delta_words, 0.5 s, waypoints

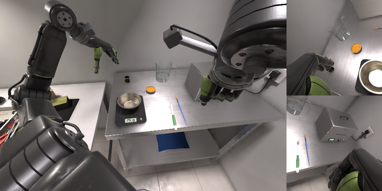R 168 217 211, 0 100 0, 62 0 79, 0, tips 24 47 83, 16 53 126, 6 44 75, -10 40 67, -23 39 62. L -165 238 470, 0 100 0, -62 0 -79, 96, tips 15 12 123, 21 -106 124, 4 -106 125, -13 -107 122, -28 -104 102. Camera 1356, 0 67 75, 100 0 0

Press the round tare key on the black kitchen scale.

R left 21 down 18 away 16 tipaway 2 ccw 7t496497497i501494499m500500499r500500499l501500497 L right 0 tipaway 0
